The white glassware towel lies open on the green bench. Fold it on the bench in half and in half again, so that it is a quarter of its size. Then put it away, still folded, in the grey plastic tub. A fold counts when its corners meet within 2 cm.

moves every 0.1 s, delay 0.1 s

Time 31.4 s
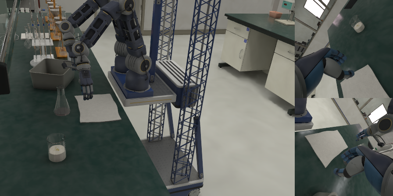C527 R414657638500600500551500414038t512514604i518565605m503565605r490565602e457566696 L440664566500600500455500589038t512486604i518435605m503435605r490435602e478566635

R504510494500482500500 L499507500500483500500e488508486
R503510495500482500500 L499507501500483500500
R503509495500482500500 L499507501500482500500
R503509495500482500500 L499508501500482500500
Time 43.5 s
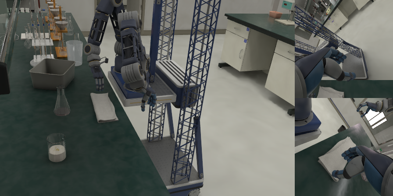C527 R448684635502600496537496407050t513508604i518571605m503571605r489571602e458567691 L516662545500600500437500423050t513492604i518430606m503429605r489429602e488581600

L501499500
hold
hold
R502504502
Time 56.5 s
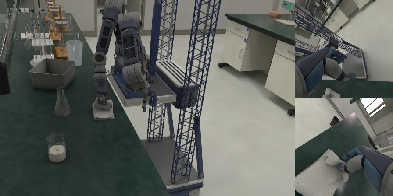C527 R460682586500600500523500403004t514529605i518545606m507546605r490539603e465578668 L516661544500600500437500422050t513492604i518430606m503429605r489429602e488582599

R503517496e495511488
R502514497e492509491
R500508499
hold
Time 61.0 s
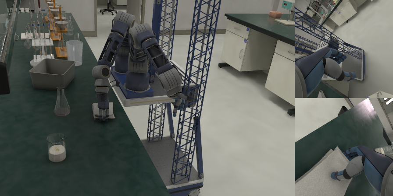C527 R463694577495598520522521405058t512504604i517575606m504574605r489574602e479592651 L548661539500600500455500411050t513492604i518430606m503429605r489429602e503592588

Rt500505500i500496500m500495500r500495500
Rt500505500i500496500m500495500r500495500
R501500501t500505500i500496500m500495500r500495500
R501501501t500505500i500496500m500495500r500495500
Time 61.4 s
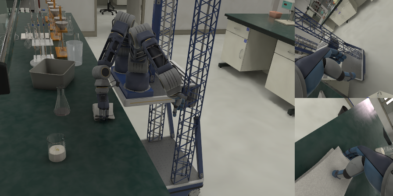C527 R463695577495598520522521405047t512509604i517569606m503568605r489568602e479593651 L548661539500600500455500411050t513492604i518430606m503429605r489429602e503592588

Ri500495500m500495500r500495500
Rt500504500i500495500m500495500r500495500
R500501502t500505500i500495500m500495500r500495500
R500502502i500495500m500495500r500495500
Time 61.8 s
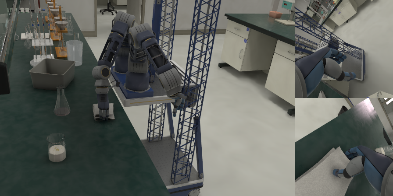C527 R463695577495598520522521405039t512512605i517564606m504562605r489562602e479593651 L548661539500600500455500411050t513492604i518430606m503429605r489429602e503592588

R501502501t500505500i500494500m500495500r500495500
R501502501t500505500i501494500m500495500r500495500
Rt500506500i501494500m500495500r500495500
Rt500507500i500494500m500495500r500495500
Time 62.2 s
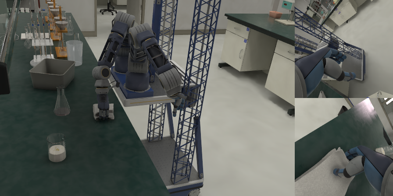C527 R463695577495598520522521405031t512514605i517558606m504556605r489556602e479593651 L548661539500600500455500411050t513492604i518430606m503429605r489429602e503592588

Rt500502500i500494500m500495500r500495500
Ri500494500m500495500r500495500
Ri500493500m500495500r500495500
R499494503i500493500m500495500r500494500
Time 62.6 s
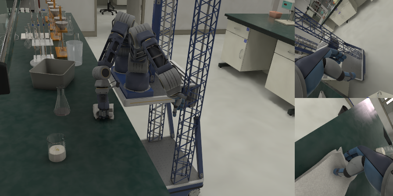C527 R463695577495598520522521405024t512514605i518551606m504550605r489550602e479593651 L548661539500600500455500411050t513492604i518430606m503429605r489429602e503592588

R497483505500501500500i500493500m500494500r500494500
R494470508500502500500i500492499m500494500r500494500
R492458512500502500500i500493498m500494500r500494500e506478521
R488453516500503500500t501507499i500497499m500498499e506476525
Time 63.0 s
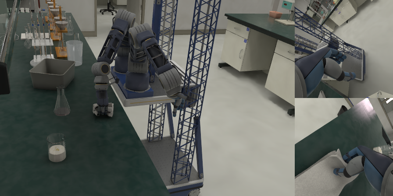C527 R462689579495598521520521404017t512514605i518544606m503543606r489543603e479589654 L548661539500600500455500411050t513492604i518430606m503429605r489429602e503592588

R485453519500503500500t502526494i498490496m500494497
R482455522500503500500t504541485i497482490m501490494
R479457524500503500500t507546476i498476485m502487492
R476461527500504500500t507545476m502486492
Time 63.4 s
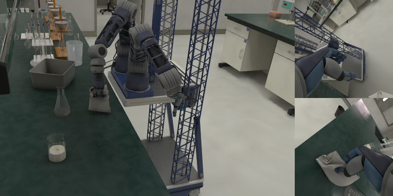C527 R455669586496598520516521404007t511520605i516539604m503540605r489539603e480578666 L548661539500600500455500411050t513492604i518430606m503429605r489429602e503592588

R474464529500504500500i497475484
R472467531500503500500t507544475m502485492
R471470533501503500500t507545475e494486526
R470473534501503500500m502485491e495488525
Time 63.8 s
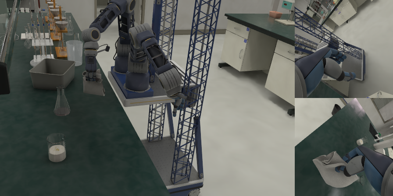C527 R444653599498598520511520403005t512522604i518539604m503540606r489539603e477570679 L548661539500600500455500411050t513492604i518430606m503429605r489429602e503592588

R469476535500503500500
R467480536500503500500t507545475
R467483536500503500500
R466486537501503501500
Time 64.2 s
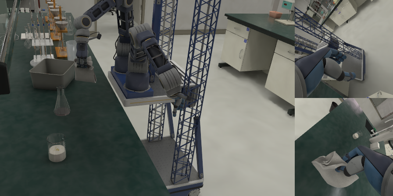C527 R430643614499598520507520402005t512522604i518539604m503540606r489539603e473565690 L548661539500600500455500411050t513492604i518430606m503429605r489429602e503592588

R466489539501504501500
R466493539500504500500
R465497538500503500500
R465499538500503500500
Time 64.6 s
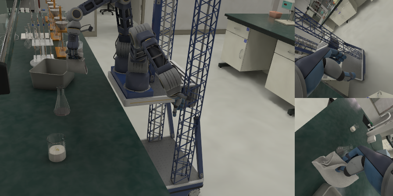C527 R415638631499598521501521402005t511522604i518539604m503540606r489539603e470563698 L548661539500600500455500411050t513492604i518430606m503429605r489429602e503592588

R466500538500503500500e492501500
R465500539501503500500
R465499538501504500500
R464499539500504500500
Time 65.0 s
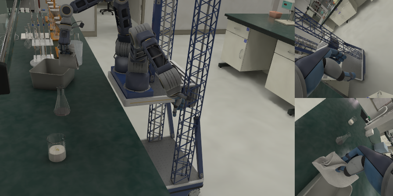C527 R400639648501598521497521402005t511522604i518539604m503540606r489540603e466564699 L548661539500600500455500411050t513492604i518430606m503429605r489429602e503592588

R464499539500503501500
R465499539500503501500
R468499536500503500500t508545475
R473499531e481508491
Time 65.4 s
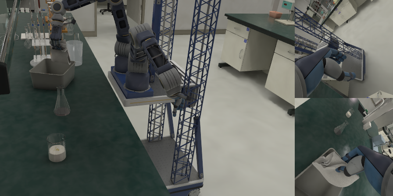C527 R384638665501598521492521403005t511522604i518539604m503540606r489540603e458565698 L548661539500600500455500411050t513492604i518430606m503429605r489429602e503592588

R479499524
R488500515
R495500507
R500499502500501500500
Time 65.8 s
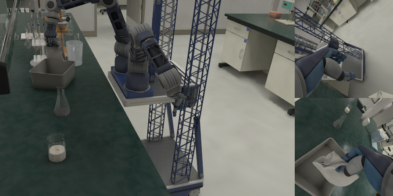C527 R375639675502598521491521403005t511522604i518539604m503540606r489540603e451568695 L548661539500600500455500411050t513492604i518430606m503429605r489429602e503592588

hold
hold
hold
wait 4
R501514505
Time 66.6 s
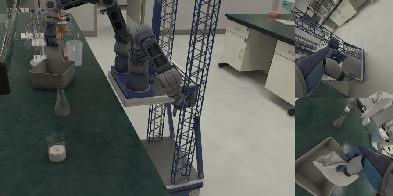C527 R374639676502598521490521403005t511522604i518539604m503540606r489540603e451568695 L548661539500600500455500411050t513492604i518430606m503429605r489429602e503592588

R502530509
R502539510
R503542511
R503544511e485509490
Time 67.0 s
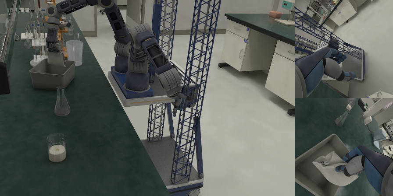C527 R375650678502598521490521403005t511522604i518539604m503540606r489540603e448569694 L548661539500600500455500411050t513492604i518430606m503429605r489429602e503592588

R502544509e482511488
R501541499498499501500e481513488
R500538489496499501500
R500532482496500500500
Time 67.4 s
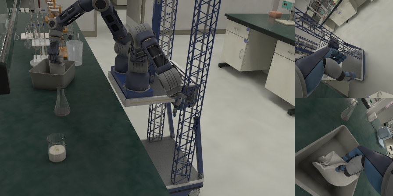C527 R375669680502598520491520402005t511522604i518539604m503540606r489540603e441574690 L548661539500600500455500411050t513492604i518430606m503429605r489429602e503592588

R500526479496500500500
R500522479496500501500
R500520481496501501500
R499517484496501500500
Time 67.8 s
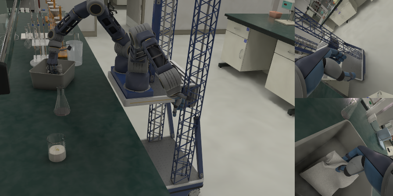C527 R375682672501599514491514401005t511522604i518539604m503541606r489540603e434580685 L548661539500600500455500411050t513492604i518430606m503429605r489429602e503592588

R499514487497500500500
R500512491498500501500
R500509494
R501505497499500500500
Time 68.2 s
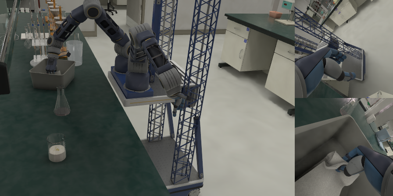C527 R374689665501600510491510401005t511523604i518539604m503541606r489540603e431583683 L548661539500600500455500411050t513492604i518430606m503429605r489429602e503592588

hold
hold
R500499498497500500500t508544476i496476485
R500498495494500501500t506534485i498488493m501495495r499507501
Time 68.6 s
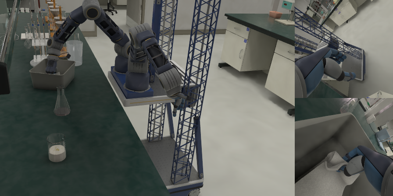C527 R374691664501600509491509401005t511523604i518539604m503541606r489540603e430584683 L548661539500600500455500411050t513492604i518430606m503429605r489429602e503592588

R500498494493500501500t503507498i500513501m500518501r498524502e497502501
R500497495493500501500t502484501i501531502m500529500r501531499
R500496495493500500500t502478501i500529500m501524499r501525498
R500495497493500500500t501478500i499523498m501517497r502512497
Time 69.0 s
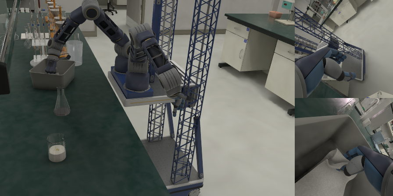C527 R374690661499600500491500400020t512523604i519554607m503557607r488561605e429585683 L548661539500600500455500411050t513492604i518430606m503429605r489429602e503592588

R500492498494500501500t500492499i499508498m501508498r501504499
R501488498495500501500m500503499
R502484498497500500500i500499500r500501500
R501480500t500501500
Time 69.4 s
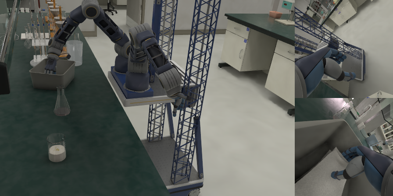C527 R374687659498600491491491401057t513505604i518574605m504574605r489573602e428583686 L548661539500600500455500411050t513492604i518430606m503429605r489429602e503592588

R500473502503500500500
R501467504506500499500
R501460508507500499500
R502456513509500499500
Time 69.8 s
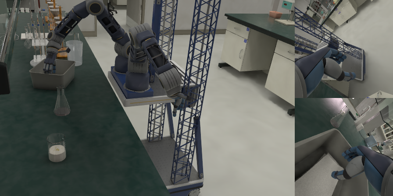C527 R374676660499600494491494401056t513505604i518573605m503573605r489574602e435578689 L548661539500600500455500411050t513492604i518430606m503429605r489429602e503592588

R502456519510500500500e524485508
R502460525511500500500
R503467529510500499500
R502474529507500499500
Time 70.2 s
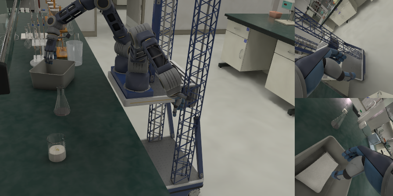C527 R375657668500600509491509401055t513505604i518573605m503573605r489574602e445571693 L548661539500600500455500411050t513492604i518430606m503429605r489429602e503592588

R502483523505500499500
R501490515503500500500
R501496508
hold
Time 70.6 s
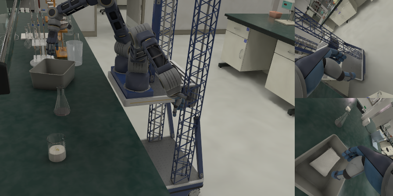C527 R375649678501599517491517402055t513505604i518573605m503573605r489574602e449568697 L548661539500600500455500411050t513492604i518430606m503429605r489429602e503592588

hold
hold
hold
hold
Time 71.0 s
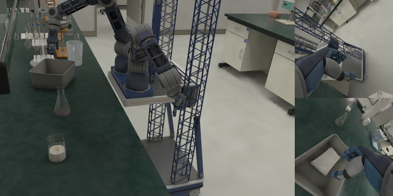C527 R375649679501599517491517402055t513505604i518573605m503573605r489574602e449568697 L548661539500600500455500411050t513492604i518430606m503429605r489429602e503592588

hold
hold
hold
hold
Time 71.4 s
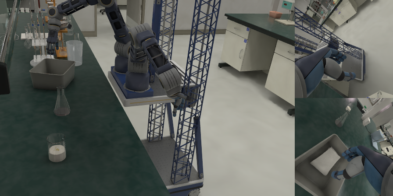C527 R375649679501599517491517402055t513505604i518573605m503573605r489574602e449568697 L548661539500600500455500411050t513492604i518430606m503429605r489429602e503592588

done
